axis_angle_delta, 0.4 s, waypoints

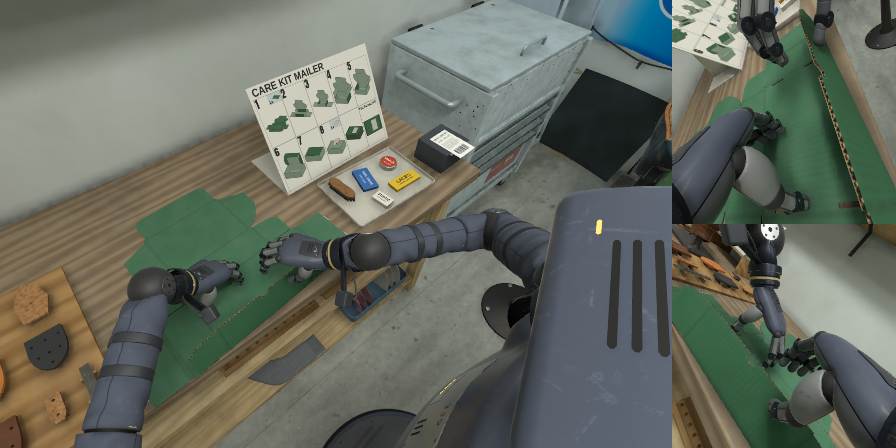R 502 -43 902, 37 25 -90, 76 49 44, 45, tips 13 20 124, 21 80 125, 4 80 125, -12 81 122, -27 83 109. L 578 64 836, 1 -1 -100, -28 96 -1, 85, tips 15 3 124, 21 -96 125, 5 -97 125, -12 -96 122, -28 -97 106. Base. Camera 148 175 1578, 43 -47 -78, -70 -71 4

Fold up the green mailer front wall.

right position: -3.4 -2.3 -0.9; rotation: 0.57 -0.47 0.67 14.1; gripper: 6.0; thumb: 0.2 -1.3 0.0; index: 0.0 0.7 0.0; middle: 0.0 0.7 0.0; ring: 0.0 0.7 0.0; little: 0.0 0.4 0.0
left position: 0.0 0.2 -2.1; rotation: -0.51 0.31 -0.80 1.2; gripper: 7.0; thumb: -0.9 -1.6 0.0; index: 0.0 0.1 0.0; middle: 0.1 0.5 0.2; ring: 0.0 0.0 0.0; little: 0.0 0.0 0.0
base: 0.0 0.0 0.0
